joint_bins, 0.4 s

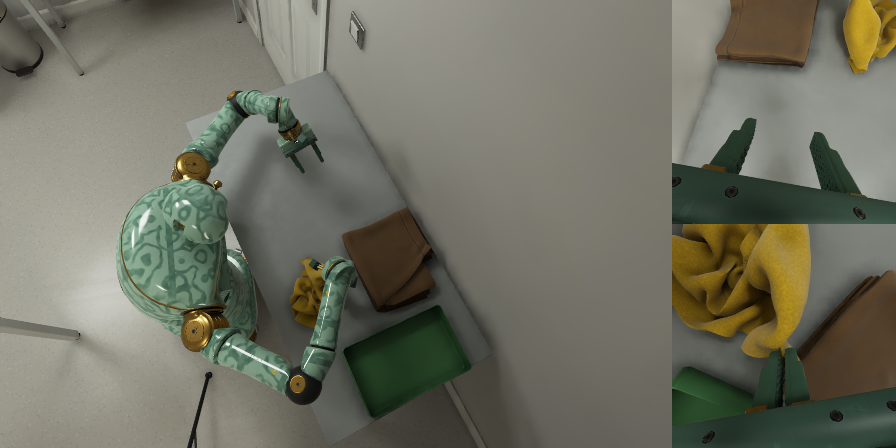R joints 130 41 -99 109 -111 102 -120, 543 -159 920, 15 5 -99, 41 91 11, 5. L joints 84 58 -27 123 135 -116 20, 505 223 1007, 38 -48 -79, -92 -27 -27, 60. Torso joints 151. Base. Camera 391 -391 2224, 12 31 -94, 98 -19 6

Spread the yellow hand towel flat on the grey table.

149 128 149 149 127 138 177 10 128 128 128 128 128 128 128 138 128 128 128 128
